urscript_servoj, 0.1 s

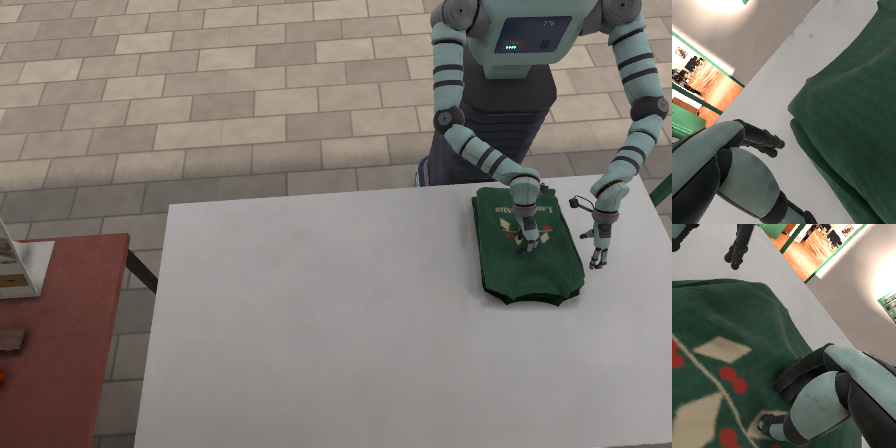R joints 58 15 -48 60 46 -70 59, 616 -26 60, 0 0 -100, 98 21 0, 25, tips 13 21 104, 18 58 105, 3 58 105. L joints 62 30 -57 61 53 -67 72, 648 156 63, 0 0 -100, -100 -8 0, 81, tips 12 9 104, 18 -89 104, 3 -88 105. Torso joints 295. Base. Camera 1244 -539 1284, -50 -3 -87, -1 100 -4
servoj([1.0199, 0.2590, -0.8343, 1.0549, 0.7946, -1.2138, 1.0232]) # right
rq_move(176) # right
set_thumb([0.013, 0.021, 0.104]) # right
set_index([0.018, 0.058, 0.105]) # right
set_middle([0.003, 0.058, 0.105]) # right
servoj([1.0741, 0.5194, -1.0015, 1.0607, 0.9328, -1.1721, 1.2557]) # left
rq_move(0) # left
set_thumb([0.012, 0.009, 0.104]) # left
set_index([0.018, -0.089, 0.104]) # left
set_middle([0.003, -0.088, 0.105]) # left
set_torso([0.295])
set_base([0.000, 0.000, 0.0000])

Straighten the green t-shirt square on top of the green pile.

servoj([1.0194, 0.2545, -0.8371, 1.0410, 0.7940, -1.2054, 1.0185]) # right
rq_move(167) # right
set_index([0.018, 0.059, 0.105]) # right
servoj([1.0694, 0.5042, -1.0072, 1.0389, 0.9087, -1.1485, 1.2576]) # left
set_thumb([0.013, 0.010, 0.104]) # left
set_index([0.018, -0.088, 0.105]) # left
set_middle([0.003, -0.089, 0.105]) # left
